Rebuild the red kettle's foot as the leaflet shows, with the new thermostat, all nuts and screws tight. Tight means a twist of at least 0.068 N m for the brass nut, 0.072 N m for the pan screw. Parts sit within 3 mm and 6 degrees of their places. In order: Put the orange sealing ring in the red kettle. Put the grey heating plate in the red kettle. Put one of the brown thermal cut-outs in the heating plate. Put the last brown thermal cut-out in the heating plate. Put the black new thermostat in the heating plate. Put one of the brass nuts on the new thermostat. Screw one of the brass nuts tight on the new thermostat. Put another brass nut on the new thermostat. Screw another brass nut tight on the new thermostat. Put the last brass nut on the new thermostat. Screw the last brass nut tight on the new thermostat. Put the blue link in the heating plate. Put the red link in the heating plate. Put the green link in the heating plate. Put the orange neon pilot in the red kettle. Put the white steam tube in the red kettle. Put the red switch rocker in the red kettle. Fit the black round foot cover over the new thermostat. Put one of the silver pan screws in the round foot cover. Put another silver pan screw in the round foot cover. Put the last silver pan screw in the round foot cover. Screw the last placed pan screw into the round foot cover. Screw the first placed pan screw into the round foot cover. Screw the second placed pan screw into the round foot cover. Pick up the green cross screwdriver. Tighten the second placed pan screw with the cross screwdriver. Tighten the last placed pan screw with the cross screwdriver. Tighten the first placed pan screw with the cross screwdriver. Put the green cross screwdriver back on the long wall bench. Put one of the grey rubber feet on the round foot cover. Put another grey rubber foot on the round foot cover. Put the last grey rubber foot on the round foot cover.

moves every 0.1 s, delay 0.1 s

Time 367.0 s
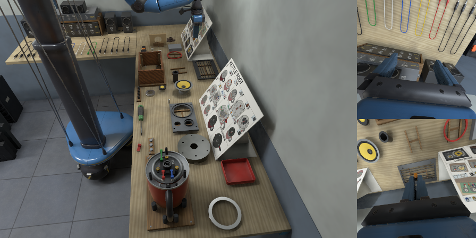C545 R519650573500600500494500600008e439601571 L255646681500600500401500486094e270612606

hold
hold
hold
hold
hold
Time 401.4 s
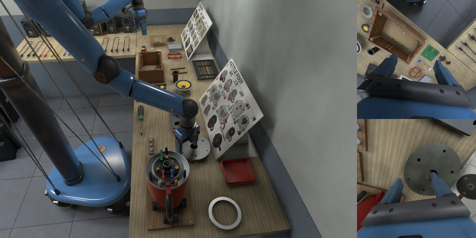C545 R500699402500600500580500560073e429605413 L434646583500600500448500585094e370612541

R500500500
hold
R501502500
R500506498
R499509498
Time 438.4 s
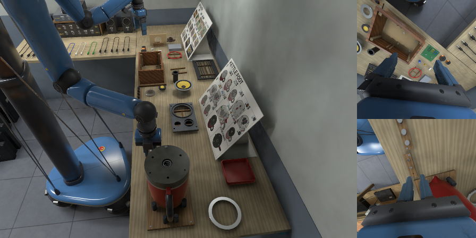C545 R462689385500600500600500504020e390619416 L434646583500600500448500585094e370612541

R493525504499495500500
hold
hold
hold
R499506500
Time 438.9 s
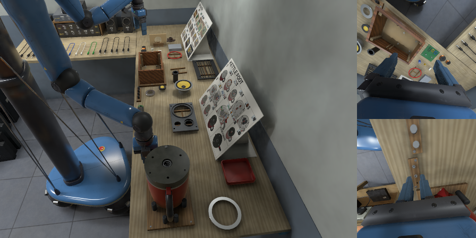C545 R459701387500600500599500512020e388619417 L434646583500600500448500585094e370612541

R498513500
R499513500
R500510500
R500505500
R500501500
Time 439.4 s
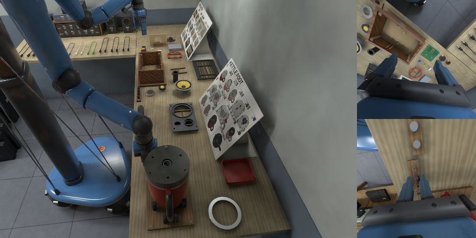C545 R458706387500600500599500512020e390619416 L433646583500600500448500585094e370612541

hold
R499500500501500500480
hold
hold
hold
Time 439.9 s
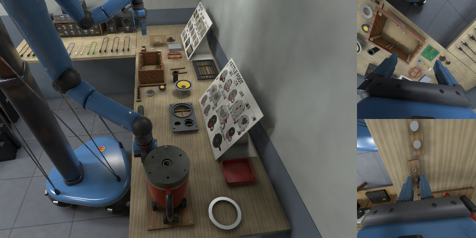C545 R458707387500600500599500512020e390619416 L433646583500600500448500585094e370612541

hold
hold
hold
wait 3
R501480500
R502460499
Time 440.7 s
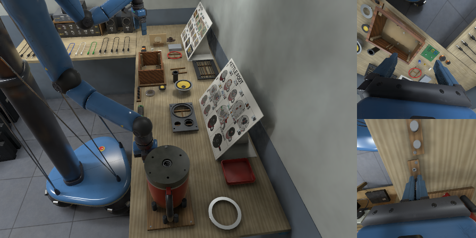C545 R458707387500600500599500512008e390619416 L433646583500600500448500585094e370612541

R503451498500498500500
R506448496500497500500
R509447494500497500500
R512447493500496501500
R516449490500493501500
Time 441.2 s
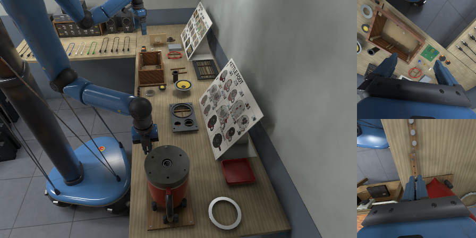C545 R461681385501600500599499516008e387619417 L433646583500600500448500585094e370612541

R520451487500490501500
R524453484500489500500
R526457481500487500500
R527466476500476500500
R526476471500463501500
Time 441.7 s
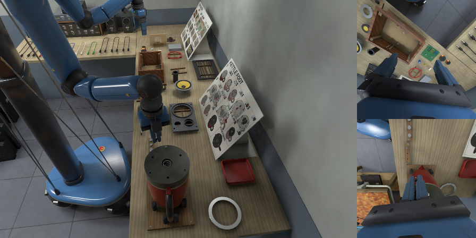C545 R472654377501600500594500534008e402616410 L433646583500600500448500585094e370612541

R517486471500458501500
R507494474500456500500
R501498479500456499500
R499499482499455499500
R497499483499455499500
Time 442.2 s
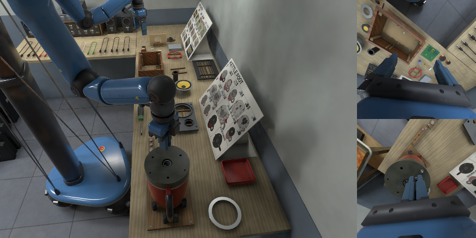C545 R480647363500600501542499591008e414611401 L434646583500600500448500585094e370612541

R496498483500455500500
R496499484500456500500
R495500484499456500500
R493499486499456500500
R492498487499455500500
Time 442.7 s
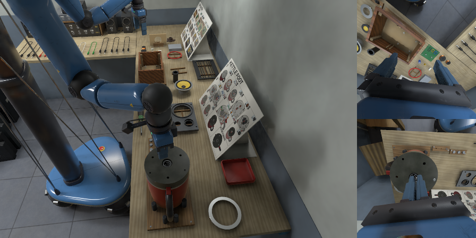C545 R478647354500600500459500591008e414610397 L434646583500600500448500585094e370612541

R491499488500455500500
R490499490500456500500
R490499491500455500500
R490499492499455500500
R490499492499456500500
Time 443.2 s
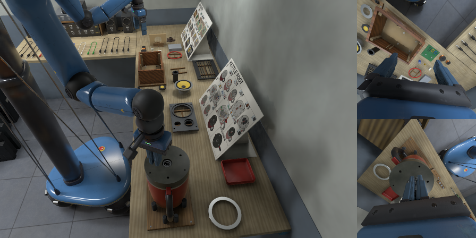C545 R473646348500600500404500529008e413610395 L433646583500600500448500585094e370612541

R490501493500458500500
R492507495500468501500
R495513497500481500500
R498510499500491500500
R499503500500497500500
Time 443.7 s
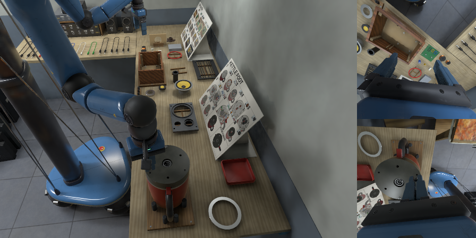C545 R469649344500600500407500464008e410611395 L433646583500600500448500585094e370612541

hold
hold
hold
R500502500
R500504499
R500505499
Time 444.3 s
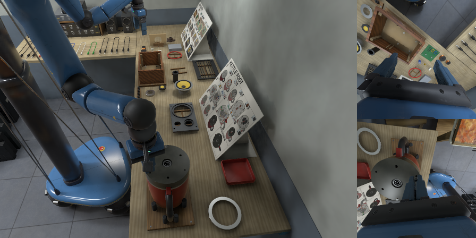C545 R468651344500600500408500462008e410611395 L433646583500600500448500585094e370612541

R500505500
R500505500
R500505500
R500505500
R500505500
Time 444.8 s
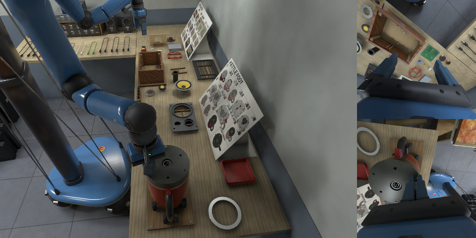C545 R469654344500600500408500462008e410611395 L433646583500600500448500585094e370612541

hold
hold
R500500500
hold
R500500500500504500500
R500500500500524500500
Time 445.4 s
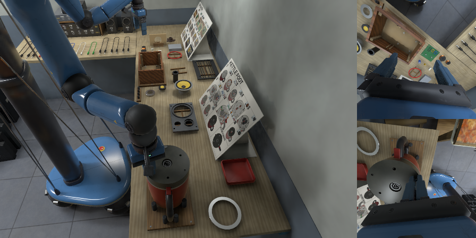C545 R469655344500600500407500463008e409611396 L433646583500600500448500585094e370612541

R500500500500546500500
R500500500500556500500
R500500500500558500500
R500500500500558500500
R499500500500557500500
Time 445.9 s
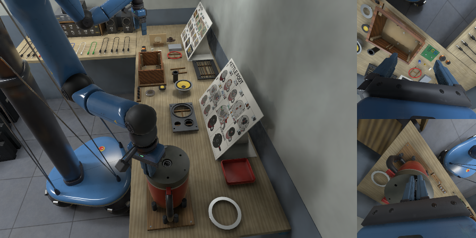C545 R469655344500600500414500551008e409611396 L434646583500600500448500585094e370612541

R499500500500558500500
R499500500500558500500
R499500500500558500500
R499500500501558500500
R499500500501558500500
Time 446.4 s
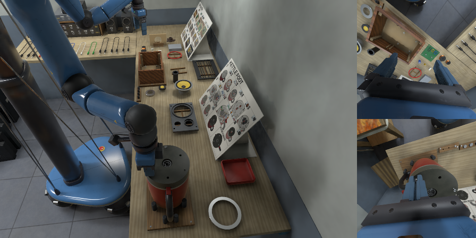C545 R469655344500600500508500600008e409611396 L434646583500600500448500585094e370612541

R499500500500558500500
R499500500500558500500
R500500500500557500500
R500500501500558500500
R499500501501558500500
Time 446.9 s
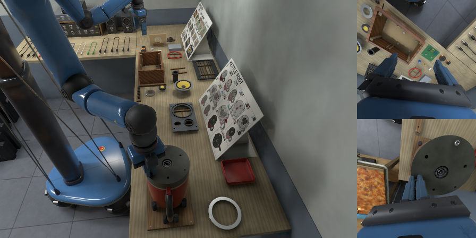C545 R469655344500600500593500538008e409611396 L434646583500600500448500585094e370612541

R499500500501558500500
R500501500500558500500
R500501501500558500500
R500501501500558500500
R500501500500558500500
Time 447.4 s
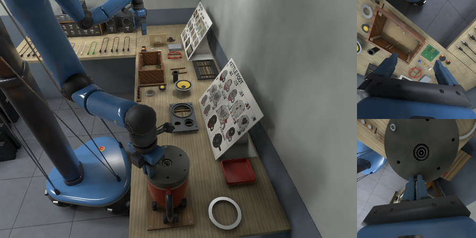C545 R468655344500600500574500433008e409611396 L433646583500600500448500585094e370612541

R500501500500557500500
R500501500500557500500
R500501500500554500500
R500501500500533500500
R500501500500512500500
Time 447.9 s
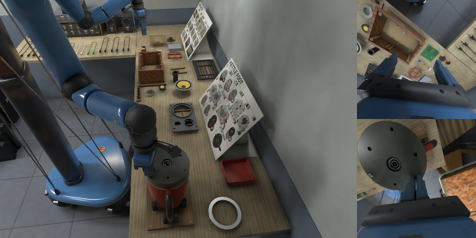C545 R468655344500600500481500402008e409611396 L433646583500600500448500585094e370612541

hold
hold
R500501500500499500514
R500501500500499500506
hold
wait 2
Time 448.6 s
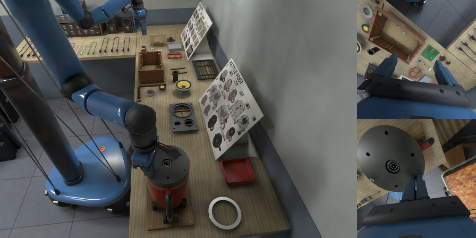C545 R468655344500600500476500403016e409611396 L433646583500600500448500585094e370612541

hold
R500499500
hold
R500498500
R500491500
R500486500
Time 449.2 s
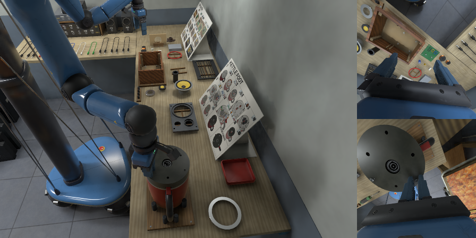C545 R468655344500600500477500403014e409611396 L433646583500600500448500585094e370612541

R500490500
R500496500
hold
hold
R503497505500484500507
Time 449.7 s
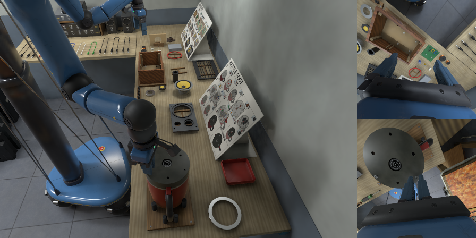C545 R468651344500600500477500403014e410611395 L433646583500600500448500585094e370612541

R507494510500467500500
R508495513500461500500
R508497514500459500500
R508499516500458500500
R507499517500458500500
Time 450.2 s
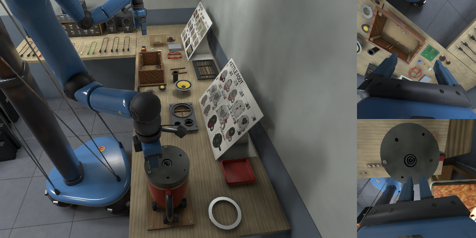C545 R472649349500600500532500405021e411611397 L434646583500600500448500585094e370612541

R506500518500459500500
R505500519501458500500
R503500520501458500500
R502500522500458500500
R500500524500458500500
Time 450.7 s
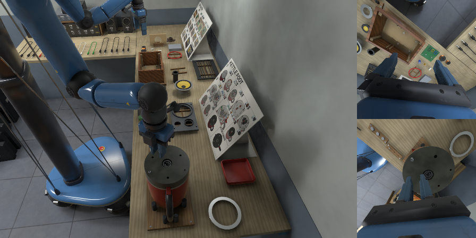C545 R475649360500600500591500458021e410612401 L434646583500600500448500585094e370612541

R498501525500459500500
R496506525500461500500
R494514525500463500500
R492527523501467500500
R490538521501472500500
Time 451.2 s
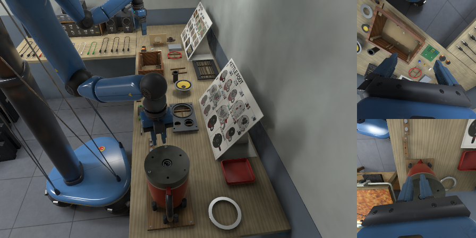C545 R474652373500600499594500533021e405615408 L433646583500600500448500585094e370612541

R487543521500474500500
R484544521500475500500
R483544520500478500500
R483544519500480499500
R483544518500480499500
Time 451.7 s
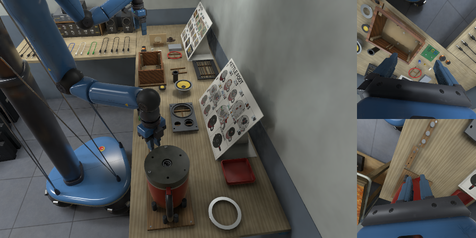C545 R466676385499600500567500574021e393618415 L434646583500600500448500585094e370612541

R483544517500481500500
R485542514500485500500
R489536509500490500500
R495521505500495500500
R499506502
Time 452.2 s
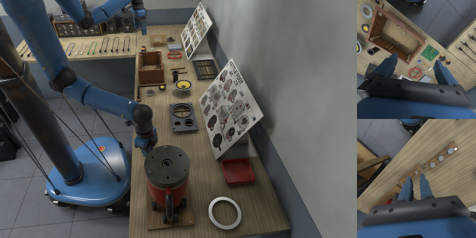C545 R458699393499600500541500591021e386619419 L433646583500600500448500585094e370612541

R500500500500500499500
hold
hold
R499506500
R499512500
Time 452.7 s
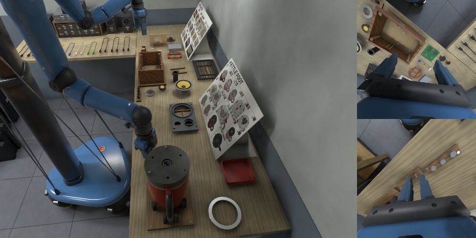C545 R458701394500600500539500592021e385619419 L433646583500600500448500585094e370612541

R499513500
R500510500
R500505500
hold
R499500500
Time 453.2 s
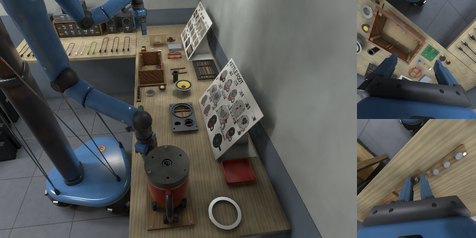C545 R458707394500600500539500592021e387619418 L434646583500600500448500585094e370612541

R499500500500500500479
hold
hold
hold
hold
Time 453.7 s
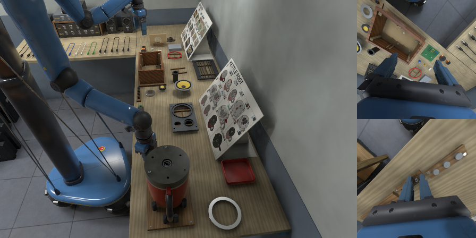C545 R457707394500600500539500592011e387619418 L433646583500600500448500585094e370612541

hold
hold
hold
R503481498500497500500
R507461495500494500500
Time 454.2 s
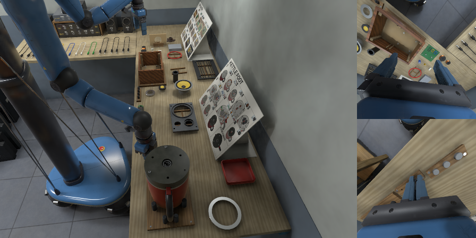C545 R457707394500600500539500592007e387619418 L433646583500600500448500585094e370612541

R511453491500490500500
R515452487500486501500
R518452485500484501500
R519452485500483501500
R520453484500482500500
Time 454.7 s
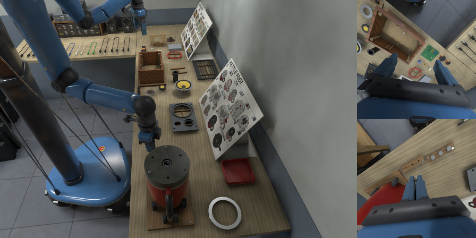C545 R464682389500600500519500598007e389619417 L433646583500600500448500585094e370612541

R520454482500480500500
R520455481500477500500
R520457480500475501500
R521460477500472501500
R522466474500468500500
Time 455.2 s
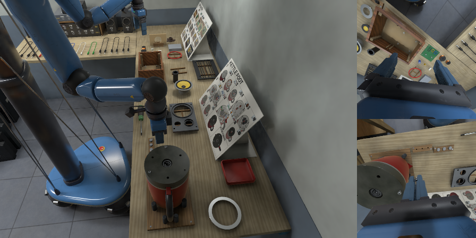C545 R475657379500600500478500597007e404616410 L433646583500600500448500585094e370612541

R522479473500463500500
R520493473500459500500
R518499474500457499500
R516499475499457499500
R515499476499457499500
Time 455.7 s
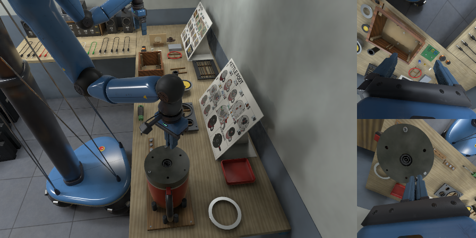C545 R487648364500600501419499558007e418609400 L434646583500600500448500585094e370612541

R514499477499457500500
R512500477500457500500
R511502478500457499500
R510505480500460499500
R509507484499466499500
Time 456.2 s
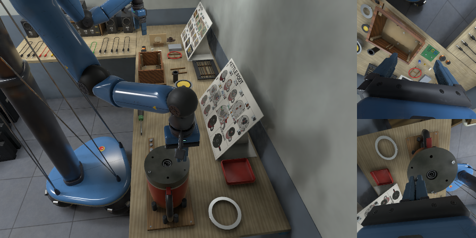C545 R494648351500600501402500479007e427602392 L434646583500600500448500585094e370612541

R505505491499479499500
hold
R500500500500499500500
hold
hold
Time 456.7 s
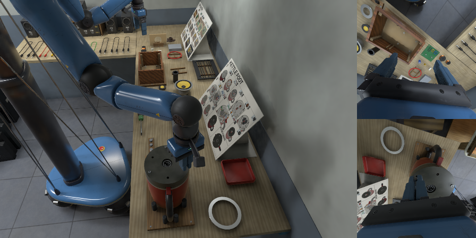C545 R496650346500600500414500449007e429599389 L434646583500600500448500585094e370612541

hold
R499502500
R498504500
R499505500
R500505500
R500505500
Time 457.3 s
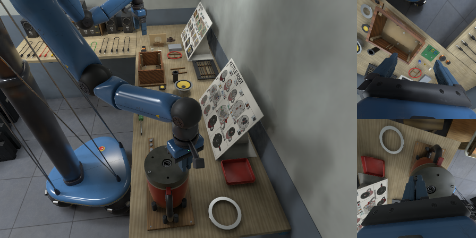C545 R496652347500600500414500449007e429599389 L434646583500600500448500585094e370612541

R500505500
R499505500
R499504500
R500503500
R500501500
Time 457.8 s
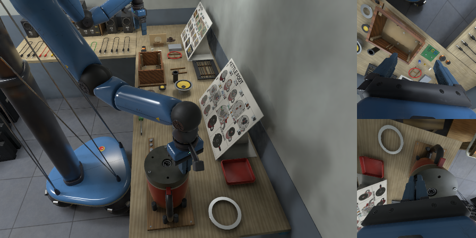C545 R496655346500600500414500449007e429600390 L434646583500600500448500585094e370612541

hold
hold
R500501500500525500500
R500501500500550500500
R500501500500557500500
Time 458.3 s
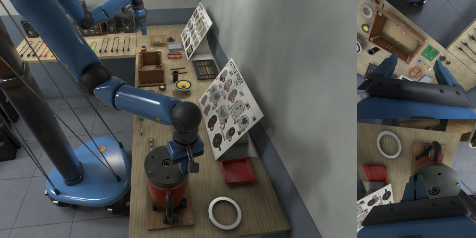C545 R496655346500600500404500473007e429599390 L433646583500600500448500585094e370612541

R500501500500558500500
R500501500500558500500
R500501500501558500500
R499501500501558500500
R499501500500558500500
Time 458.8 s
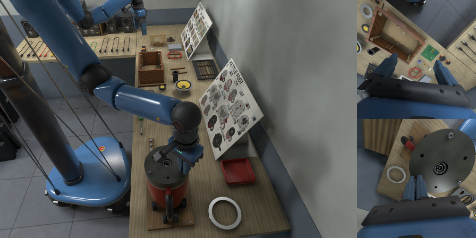C545 R496655346500600500433500574007e429599390 L433646583500600500448500585094e370612541

R499501500500558501500
R499501500501558500500
R499501500501558500500
R499501500501558500500
R499501500500558501500
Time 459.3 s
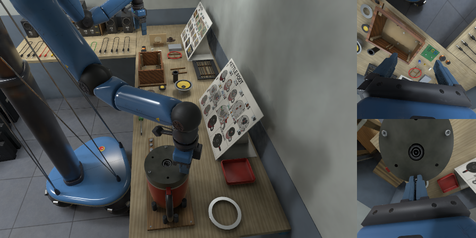C545 R496655346500600500537500593007e429600389 L433646583500600500448500585094e370612541

R499501500500558501500
R499501500500558500500
R499501500500558500500
R499501500501558500500
R499501500501558500500
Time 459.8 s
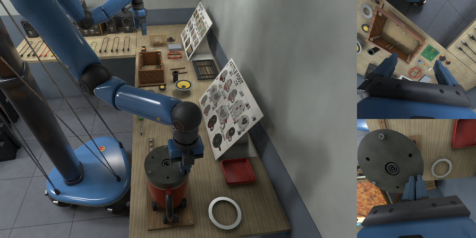C545 R496655346500600500600500508007e429599390 L434646583500600500448500585094e370612541

R499501500500558500500
R500501500500558500500
R500501500500558500500
R500501500500558500500
R500501500500558500500
